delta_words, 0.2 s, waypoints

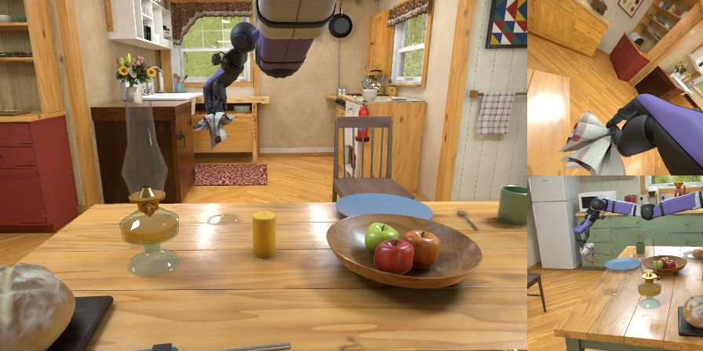R -143 104 1094, 0 100 1, -73 0 68, 0, tips 17 57 114, 27 63 123, 4 45 118, -12 52 120, -27 54 107. Base. Camera 390, 0 26 97, 100 1 0

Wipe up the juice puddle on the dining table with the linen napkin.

R up 1 away 1 tipaway 0t503517487i494477492m500498499r500500500l500500500 B488487511
